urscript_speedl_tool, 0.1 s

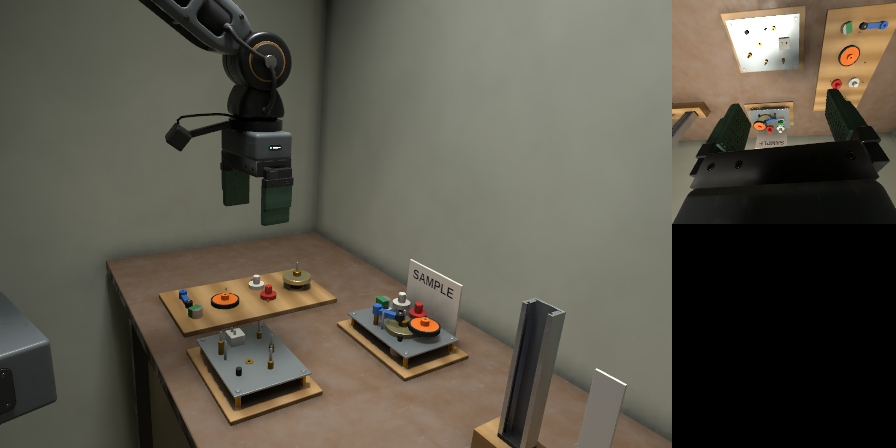R -101 185 657, 0 100 0, -63 0 78, 94. Base. Camera 422, 2 30 95, 100 -6 0

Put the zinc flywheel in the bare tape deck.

speedl(in_tool([-0.034, -0.130, 0.067, 0.03, -0.03, 0.22]), a=5)
rq_move(0)
set_base([0.000, 0.000, 0.00])
